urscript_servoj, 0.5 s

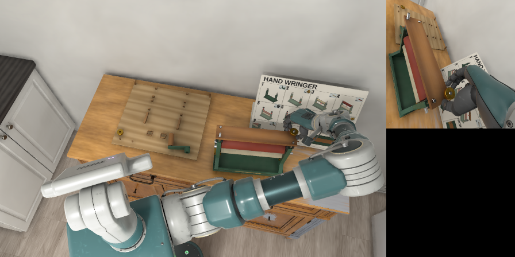R joints 19 115 -72 86 3 38 81, 299 -608 257, 1 -1 -100, 95 30 1, 32, tips 15 23 124, 24 70 125, 6 70 125, -10 40 66, -21 39 59. Torso joints 881. Base. Camera -107 -113 1256, 47 -13 -88, -30 -95 -2
servoj([0.3368, 2.0155, -1.2540, 1.5089, 0.0495, 0.6557, 1.4118])
rq_move(169)
set_thumb([0.015, 0.023, 0.124])
set_index([0.024, 0.070, 0.125])
set_middle([0.006, 0.070, 0.125])
set_ring([-0.010, 0.040, 0.066])
set_little([-0.021, 0.039, 0.059])
set_torso([0.881])
set_base([0.000, 0.000, 0.0000])

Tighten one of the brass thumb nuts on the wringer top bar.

servoj([0.2464, 1.6639, -0.7322, 1.0125, -0.6703, 1.5586, 0.9426])
set_little([-0.021, 0.039, 0.060])
set_base([0.000, 0.000, 0.0001])
